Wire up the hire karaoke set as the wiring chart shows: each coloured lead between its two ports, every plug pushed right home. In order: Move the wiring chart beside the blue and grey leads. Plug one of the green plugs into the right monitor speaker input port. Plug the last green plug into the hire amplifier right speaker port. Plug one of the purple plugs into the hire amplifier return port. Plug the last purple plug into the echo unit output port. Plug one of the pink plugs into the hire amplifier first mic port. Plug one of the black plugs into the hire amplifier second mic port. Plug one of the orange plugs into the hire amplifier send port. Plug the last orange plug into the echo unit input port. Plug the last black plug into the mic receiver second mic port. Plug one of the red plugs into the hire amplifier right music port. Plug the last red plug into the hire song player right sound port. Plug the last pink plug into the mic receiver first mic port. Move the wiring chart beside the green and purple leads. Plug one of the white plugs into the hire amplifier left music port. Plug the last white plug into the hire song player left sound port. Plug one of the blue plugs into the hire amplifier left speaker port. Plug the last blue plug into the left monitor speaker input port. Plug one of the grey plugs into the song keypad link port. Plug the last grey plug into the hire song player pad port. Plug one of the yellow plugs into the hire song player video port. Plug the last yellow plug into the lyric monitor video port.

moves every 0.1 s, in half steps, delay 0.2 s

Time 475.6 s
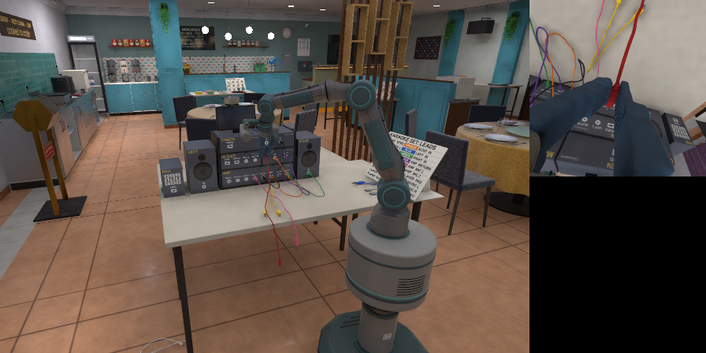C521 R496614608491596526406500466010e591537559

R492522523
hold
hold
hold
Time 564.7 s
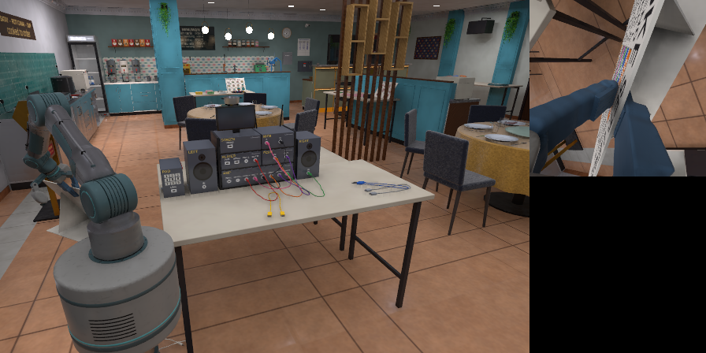C521 R276658603523587545462550422002e318543524

R503528498e502542499
R502522499e500536500
R502516499e498528501
R502508499
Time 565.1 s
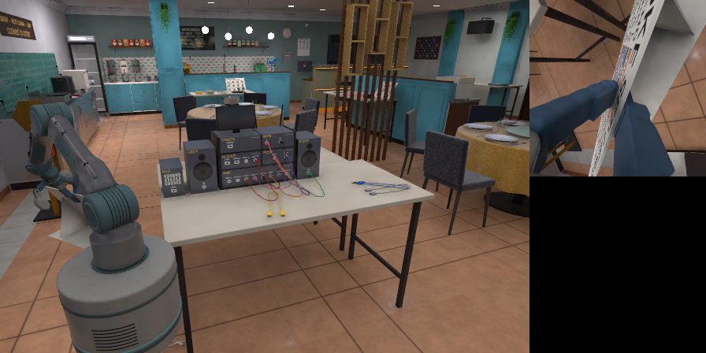C521 R276665603523587545462550422002e319551524

hold
hold
hold
hold
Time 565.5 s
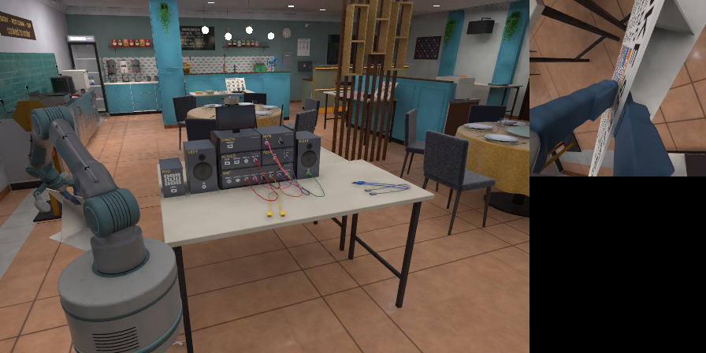C521 R276667603523587545462550422002e319554524

R502504499e498512501
R502514499e498524501
R503528498e498538501
R503540498e497546502
R503548498e495552504
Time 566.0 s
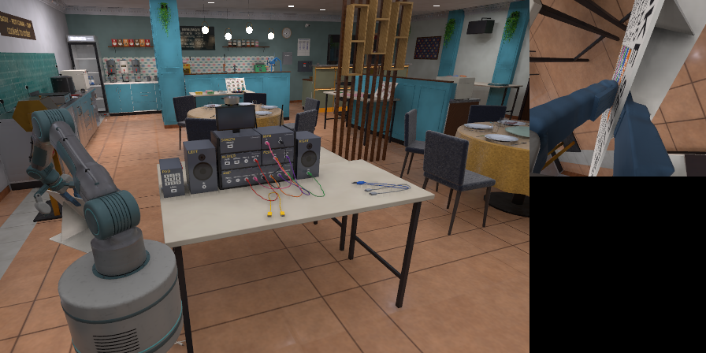C521 R276670603523587545462550422002e319556524

R502546499e495552504
R500540497e497548502
R500534497e498544501
R502536499e498544501
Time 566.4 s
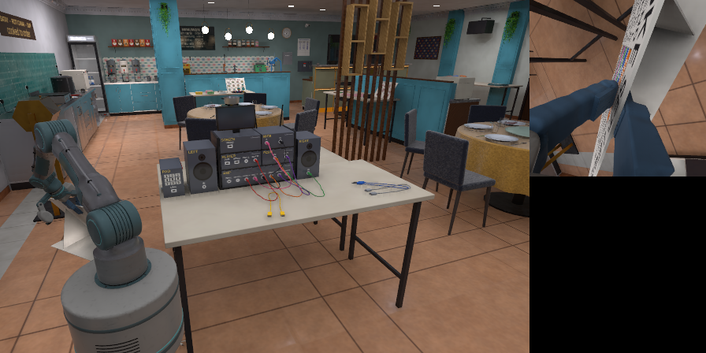C521 R276681603523587545462550422002e318566524

R502536499e500546503
R502538499e500546503
R502534499e498544501
R502534499e500544503
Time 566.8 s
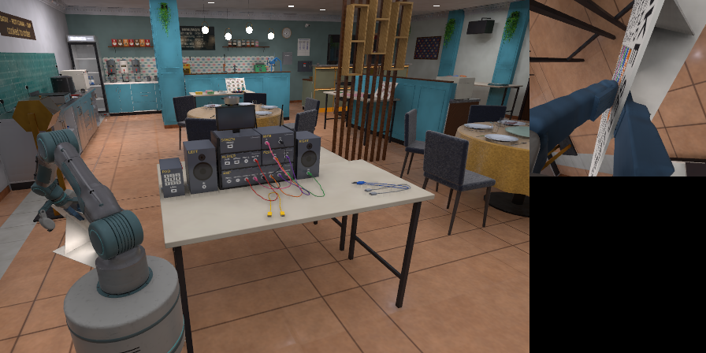C521 R276689603523587545462550422002e318574524

R502534499e500544503
R503530498e500542500
R503518498e502534499
hold
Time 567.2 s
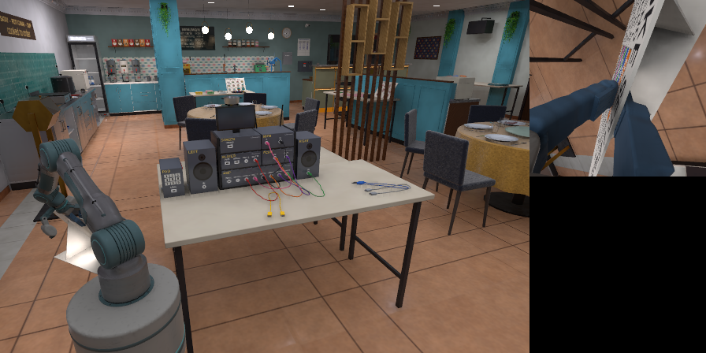C521 R276698603523587545462550422002e318583524

hold
hold
R502500499
hold
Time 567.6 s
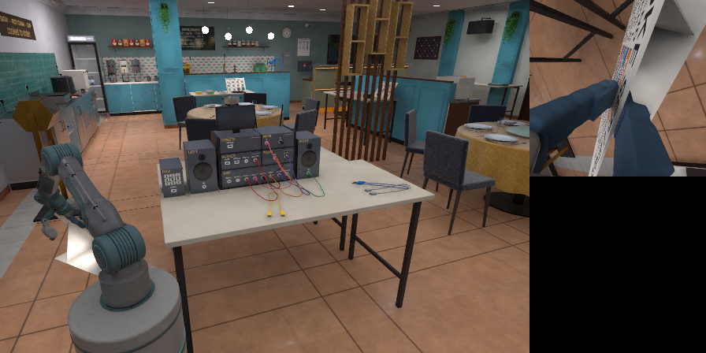C521 R276699603523587545462550422002e319586524

B501502500
B509508500
B520519500
B530529500
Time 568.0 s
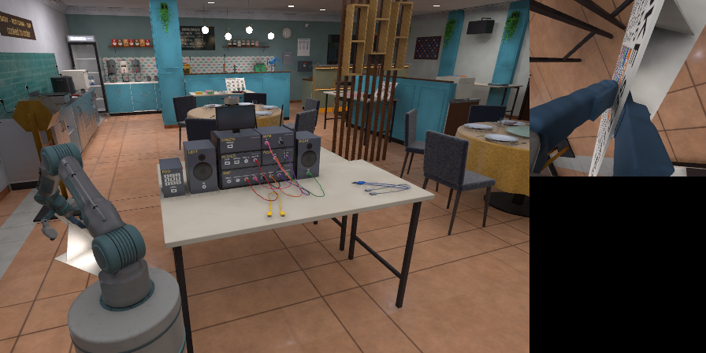C521 R275699603522587545462550422002e319587524

B535534500
B534533500
R503492498 B528526500
B517516500
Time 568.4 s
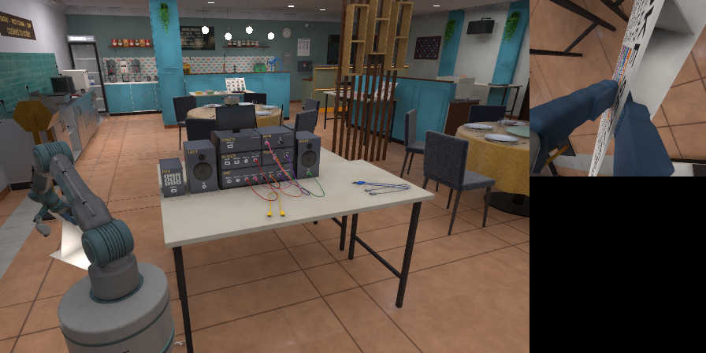C521 R260700613523587545462550422002e306587533

hold
hold
hold
hold
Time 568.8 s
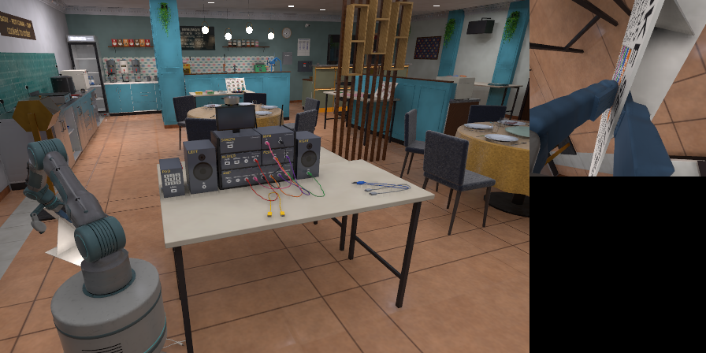C521 R254699618523587545462550422002e297586539

hold
hold
hold
R511514502
R522534506
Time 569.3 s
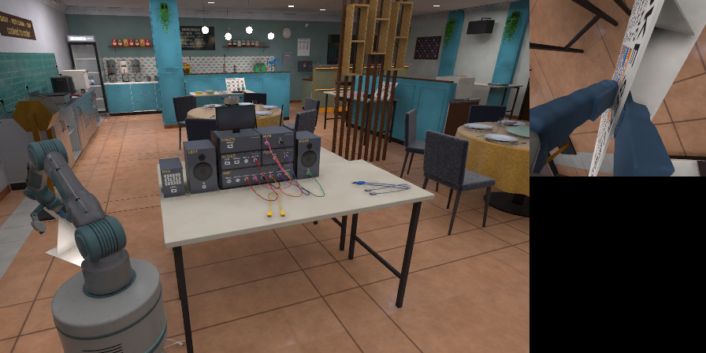C521 R254700618523587545462550422002e297587539

R534558509502500499500
R538568511
R543576508502500499500
R543574508
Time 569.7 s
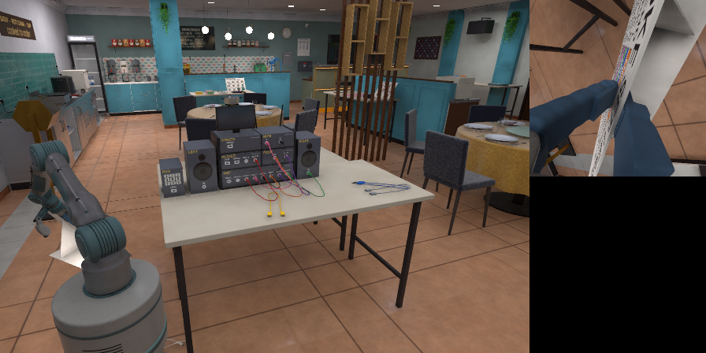C521 R258707619522586545462551423002e297589541

R544576505502500499500
R543576508
R542578506503500500500
R539578506
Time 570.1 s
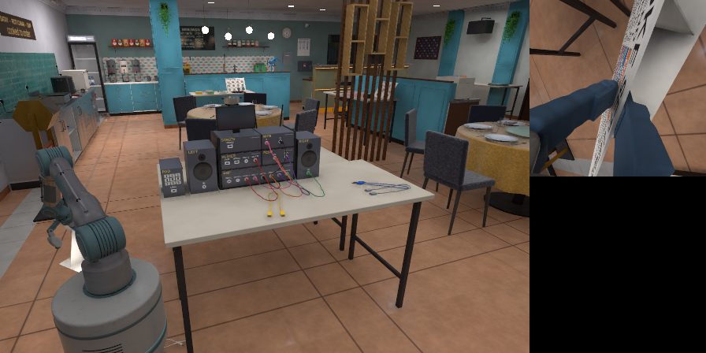C521 R266724621522586547462552423002e297597547

R540578507
R542578509
R544576509502502499500
R545574506
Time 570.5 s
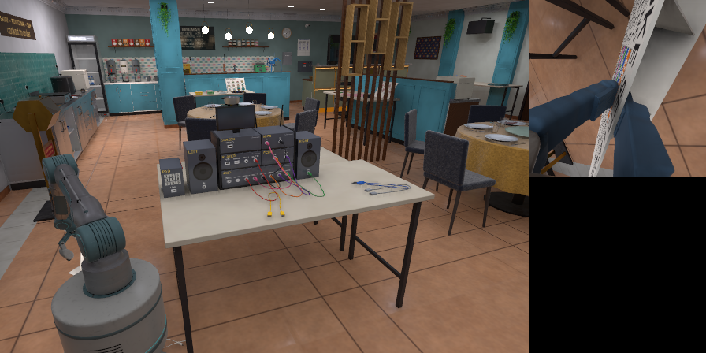C521 R275741623522585548462552424002e296607553

R542574506503500500500
R539576508
R527580509
R518580511502500499500
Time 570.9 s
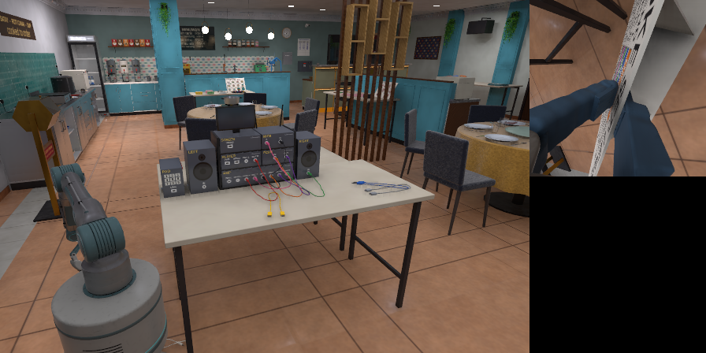C521 R283758625522585549461553425002e297619560

R517580512503500500500
R518580511
R517582509501500502500
R516584508
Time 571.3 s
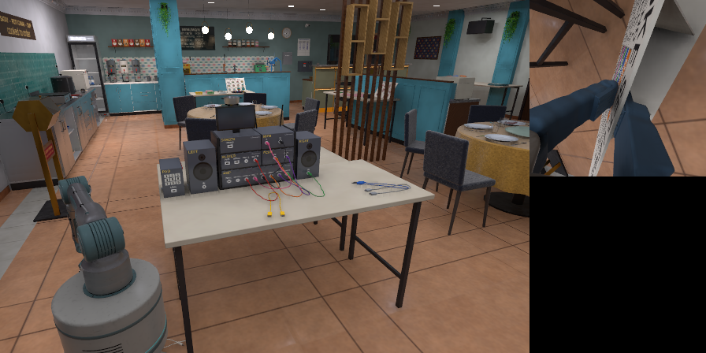C521 R288776628522584549461554425002e298635564

R516584508504500502500
R515582506
R514574505
R514562505
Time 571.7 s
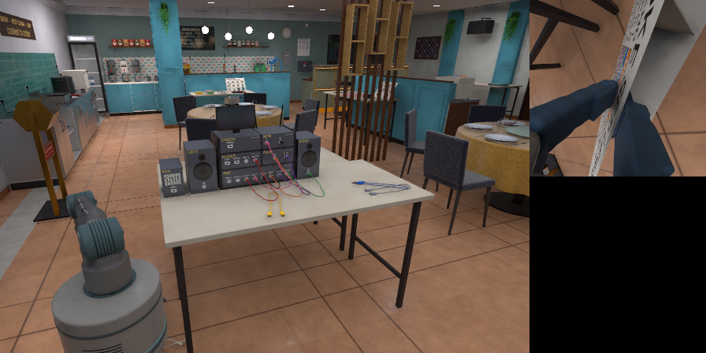C521 R292795630521584550460554426002e301654566

R511546504
R508530501501500502500
R504512499
hold
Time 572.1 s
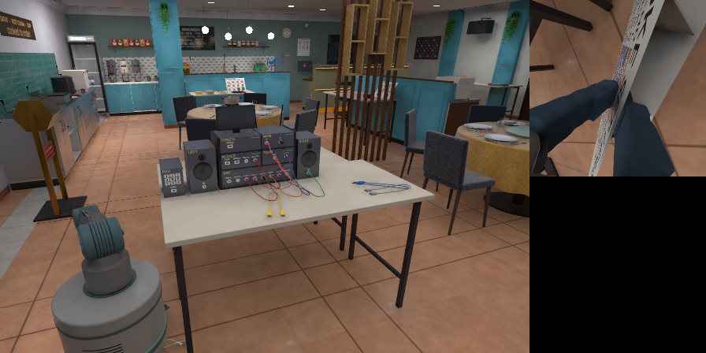C521 R294810631521584550460554426002e304669565

R500496500
hold
R502496499503500500500
hold
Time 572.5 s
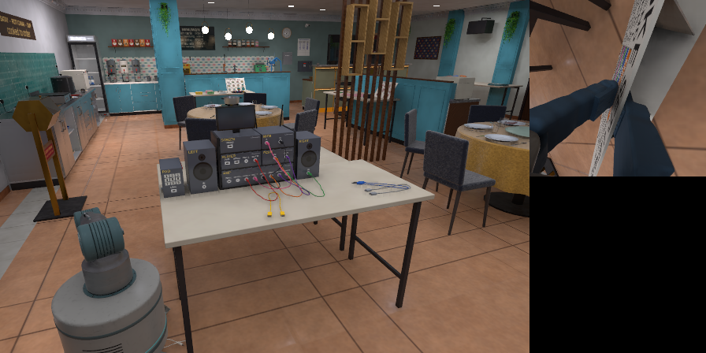C521 R295812632520584550460554426002e305672565

hold
R508494494
R518496491
R529500485503498500500
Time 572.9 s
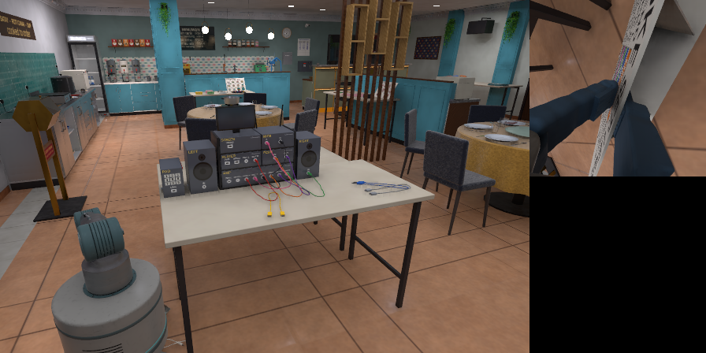C521 R295812631520584551460555426002e305672565

R537502482504500499500
R540502480503500498500
R541500481503502498500
R538500481503500498500
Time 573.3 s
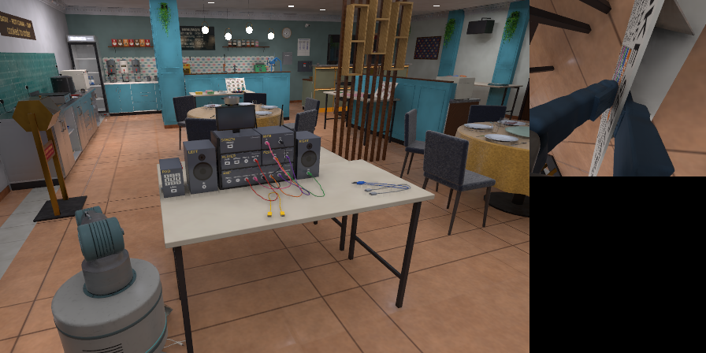C521 R300813629519583553460556427002e306670566

R537500479503500498500
R537502479
R538502481504502499500
R536502478
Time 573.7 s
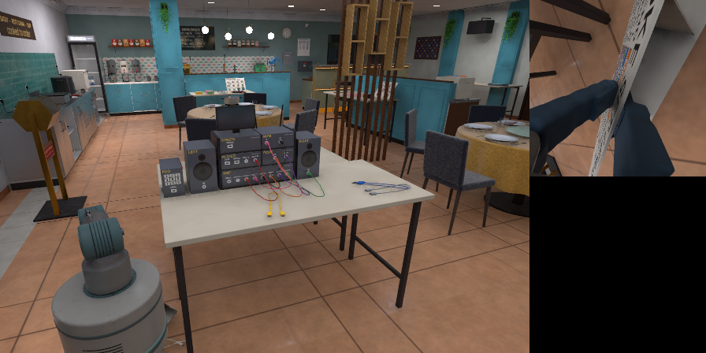C521 R308814625520582554461558428002e308669568

R532504473504500499500
R526504472
R526506472503500498500
R524504476504500499500
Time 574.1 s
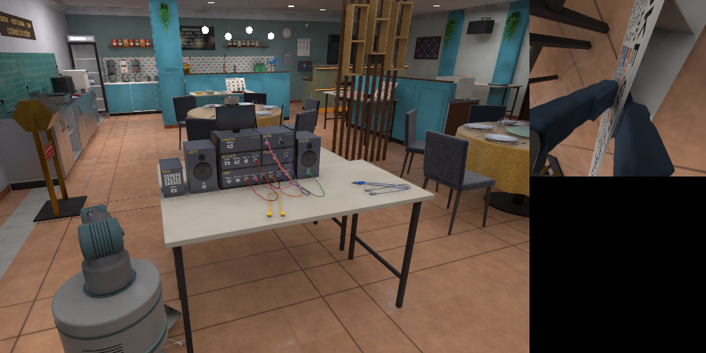C521 R315815621520580556461559430002e310670569

R521504478
R517502482
R510500487502502499500
R507500492
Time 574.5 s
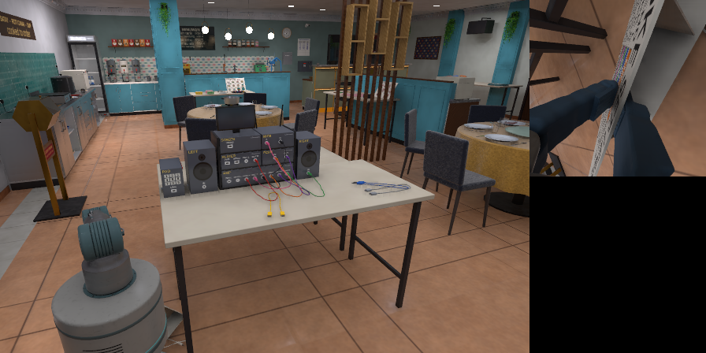C521 R320817615520579558461561431002e311671569

R503498495
R502496499503498500500
hold
hold
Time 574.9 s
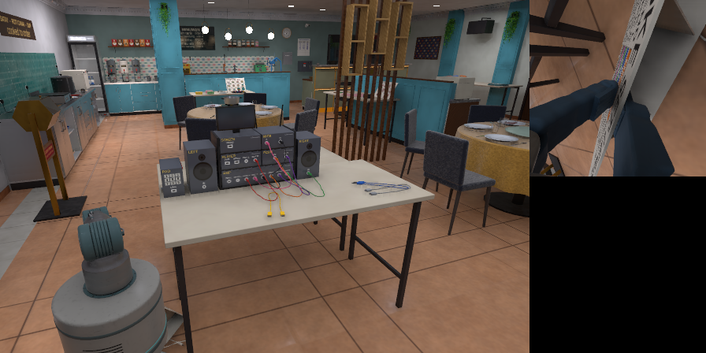C521 R321818614521579558461561431002e311672569

hold
hold
R501496502
R502496503
hold
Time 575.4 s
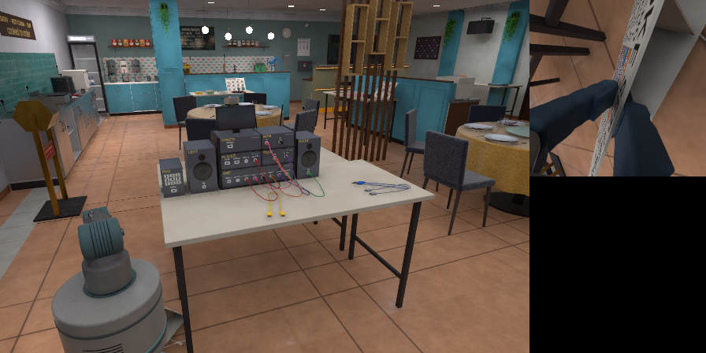C521 R321818614520578559461561431002e311672569

hold
hold
R506498495
R511500491
R511500489
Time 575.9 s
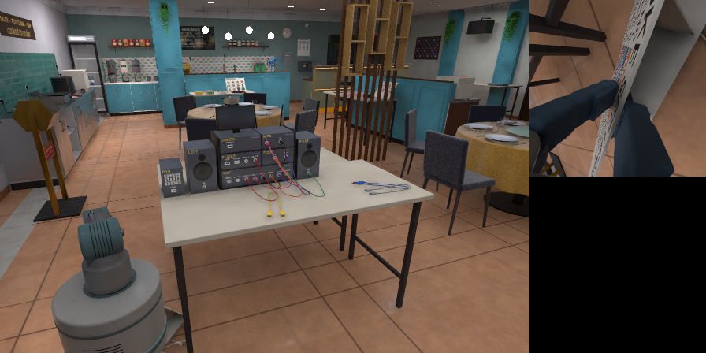C521 R321818614520578559461562431002e312672569

R509500488500502500500
R507498489
R510498490
R509498488500500500500
